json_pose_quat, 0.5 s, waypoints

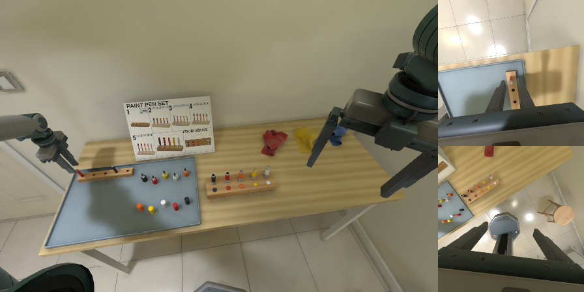R 394 -198 488, -1 0 -100, -34 -94 0, 128. L 503 757 108, 0 0 -100, 94 34 0, 30. Base. Camera 133 17 815, 65 12 -75, 19 -98 0
{"right": {"position": [0.394, -0.198, 0.488], "rotation": [0.002, 0.985, -0.174, -0.002], "gripper": 0.128}, "left": {"position": [0.503, 0.757, 0.108], "rotation": [0.000, 0.576, 0.817, 0.000], "gripper": 0.030}, "base": [0.000, 0.000, 0.000]}

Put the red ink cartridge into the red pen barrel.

{"left": {"position": [0.504, 0.754, 0.109], "rotation": [0.000, 0.576, 0.817, 0.001]}}
